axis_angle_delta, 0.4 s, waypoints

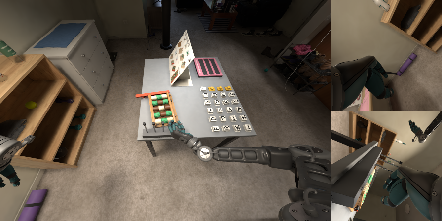R 478 -180 105, 96 -23 -18, 26 95 16, 22, tips 15 28 124, 24 65 126, 6 66 126, -10 40 66. L 427 545 185, -47 16 -87, -28 -96 -2, 21, tips 15 -21 124, 15 -72 125, 7 -44 74, -10 -41 66. Base. Head -20 57. Camera 225 -24 694, 51 -19 -84, -35 -94 0

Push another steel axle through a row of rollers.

right position: -3.9 5.8 -0.9; rotation: -0.61 -0.49 0.62 13.8; gripper: 2.2; thumb: 0.0 0.0 0.0; index: 0.0 -0.1 0.0; middle: 0.0 0.0 0.0; ring: 0.0 0.0 0.0
left position: 0.0 0.0 0.0; gripper: 2.1; thumb: 0.0 0.0 0.0; index: 0.0 0.0 0.0; middle: 0.0 0.0 0.0; ring: 0.0 0.0 0.0
head: 0.1 0.0
